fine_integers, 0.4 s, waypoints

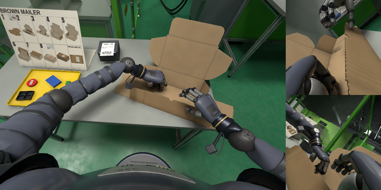R 387 -160 894, 56 42 -71, 57 43 70, 56, tips 16 13 125, 21 84 125, 4 85 125, -13 85 122, -27 84 111. L 503 -68 814, -3 -39 -92, 9 92 -39, 0, tips 21 -44 80, 17 -49 125, 6 -44 74, -10 -40 66, -22 -39 60. Camera 116 5 1375, 53 3 -85, 6 -100 0
38730,-16046,89436,11705,23580,9656,5643,1598,1322,12460,2080,8444,12539,434,8485,12528,-1265,8511,12184,-2687,8352,11072,50254,-6758,81364,-1448,-30648,6167,0,2109,-4405,8020,1691,-4931,12499,601,-4358,7404,-991,-3990,6629,-2210,-3898,6004

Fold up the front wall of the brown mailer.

39808,-16500,88617,11612,23709,9588,5840,1071,1064,12362,2074,8467,12576,430,8468,12525,-1269,8574,12183,-2759,8725,10926,50028,-6643,80291,-1509,-30613,5929,0,2163,-4432,8034,1796,-4106,12192,600,-4357,7395,-993,-3990,6620,-2248,-3871,6069
